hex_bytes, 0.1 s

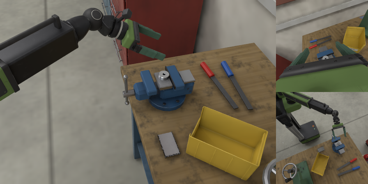R 73 609 760, 87 48 6, 8 -1 -100, 110. Camera 1776, 0 75 66, 100 1 0

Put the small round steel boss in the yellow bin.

7917FF83C800800800000
